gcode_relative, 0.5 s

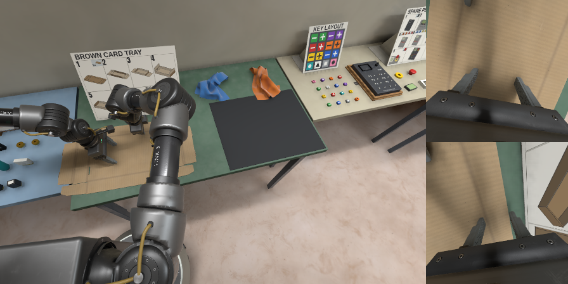R 633 -126 805, 31 2 -95, 95 8 31, 53. L 511 -9 797, 3 -26 -97, -99 -12 0, 80. Base. Camera 85 -363 1606, 47 -9 -88, -12 -99 4

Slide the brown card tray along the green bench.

T1 G91 G1 X4.7 Y1.1 Z4.2 A-1.3 B11.0 C-0.3 S72.2
